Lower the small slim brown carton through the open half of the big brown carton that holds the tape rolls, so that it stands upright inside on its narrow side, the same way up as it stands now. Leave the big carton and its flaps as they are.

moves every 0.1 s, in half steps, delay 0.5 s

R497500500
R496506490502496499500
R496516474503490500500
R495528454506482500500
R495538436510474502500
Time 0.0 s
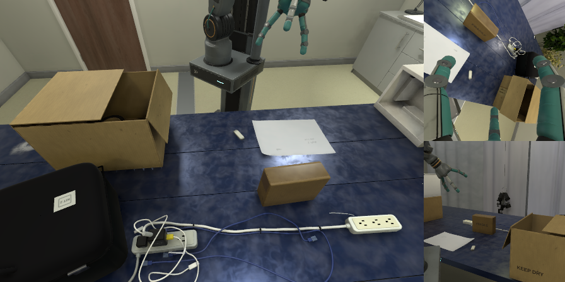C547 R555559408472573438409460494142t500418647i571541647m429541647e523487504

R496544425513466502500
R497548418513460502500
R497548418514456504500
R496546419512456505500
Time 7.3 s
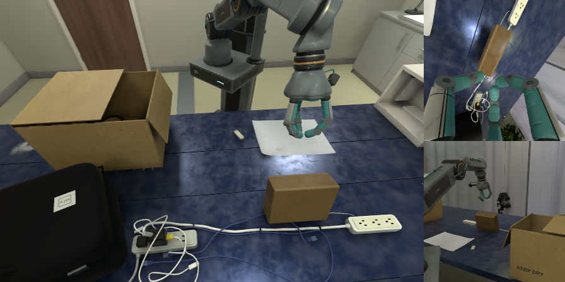C547 R556584336509592461494461408017t500473643i509505639m491505639e530537436

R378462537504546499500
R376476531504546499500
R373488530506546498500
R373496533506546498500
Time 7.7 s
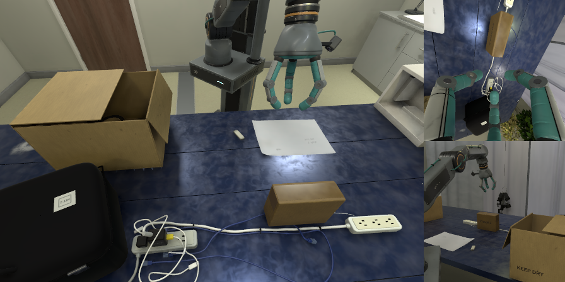C547 R542566343501592462473463411046t500468646i526515646m474515646e526528441

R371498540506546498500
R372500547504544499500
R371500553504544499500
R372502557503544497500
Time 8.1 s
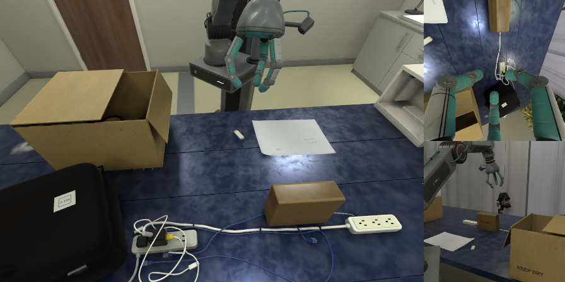C547 R521559349492593465450466421047t500468646i527515646m473515647e518518447

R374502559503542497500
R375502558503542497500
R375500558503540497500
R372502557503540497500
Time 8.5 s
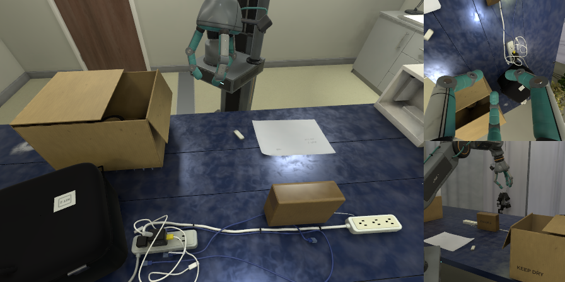C547 R499559356484594471429469436047t500468646i527515646m473515647e509513451

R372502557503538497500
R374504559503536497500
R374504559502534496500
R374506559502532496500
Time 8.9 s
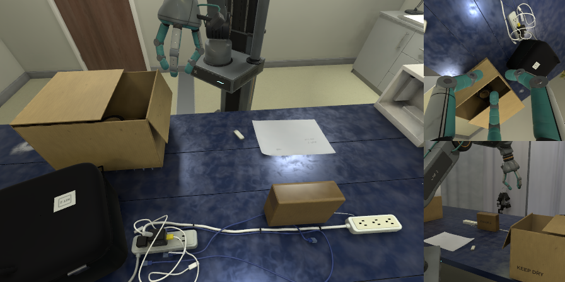C547 R477559367480595477415471456047t500468646i527515646m473515647e501507458

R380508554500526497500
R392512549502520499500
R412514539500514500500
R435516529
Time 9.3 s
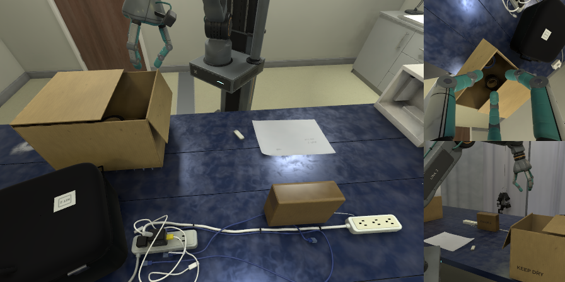C547 R455559377477596483407473477047t500468646i527515646m473515647e492505462

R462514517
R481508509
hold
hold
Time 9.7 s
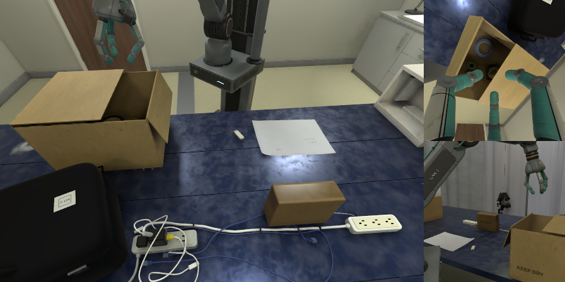C547 R435561387477596487403475491047t500468646i527515646m473515647e483506465

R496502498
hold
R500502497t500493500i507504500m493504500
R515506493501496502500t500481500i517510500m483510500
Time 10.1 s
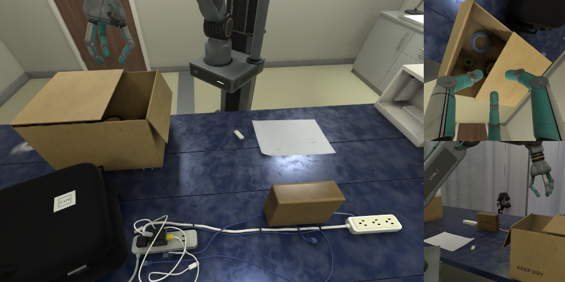C547 R429562390476596487403475493047t500468646i527515646m473515647e480506467

R532510485501492502500t500470500i527516500m474515500
R558518476501486504500t500464500i532519500m468519500
R578522467500480506500t500470501i530517500m470517500
R598526460499474508500t500479500m480512499
R608530457499470508500t500491500i509505499
R615532456501466510500t500496499
